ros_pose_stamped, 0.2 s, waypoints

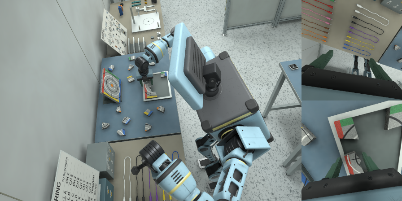R 382 -465 898, 0 0 -100, -99 12 0, 62. L 418 271 1172, -1 0 -100, 0 -100 0, 110. Base. Camera 372 616 2158, 1 -59 -80, -97 19 -15
right_pose: {position: {x: 0.3817, y: -0.4647, z: 0.8978}, orientation: {x: -0.663, y: 0.749, z: -0.001, w: 0.001}}
right_gripper: {position: 0.0618}
left_pose: {position: {x: 0.4184, y: 0.2711, z: 1.1722}, orientation: {x: 1.000, y: 0.000, z: -0.003, w: 0.000}}
left_gripper: {position: 0.1100}
base: {forward: 0.0000, left: 0.0000, turn_left: 0.000}

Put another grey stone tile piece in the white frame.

right_pose: {position: {x: 0.3772, y: -0.4793, z: 0.9148}, orientation: {x: -0.639, y: 0.769, z: -0.001, w: 0.001}}
left_pose: {position: {x: 0.4183, y: 0.2711, z: 1.1723}, orientation: {x: 1.000, y: 0.000, z: -0.003, w: 0.000}}
